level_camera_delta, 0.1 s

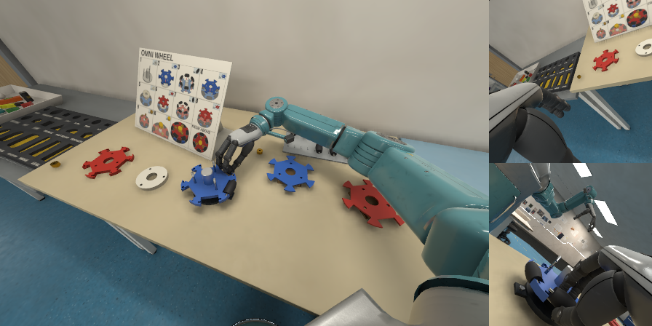R -45 332 325, -44 81 -39, -63 -59 -51, 19, tips 15 29 125, 24 63 126, 6 64 126. L -482 114 -61, 0 100 0, 38 0 -92, 96, tips 15 12 123, 21 -106 124, 4 -106 125. Base. Head -23 44. Camera 382, 0 70 72, 100 0 0

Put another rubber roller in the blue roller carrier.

R501506499503500502485t500505499i499497500m501498500 L500500500 B500500500 E501500
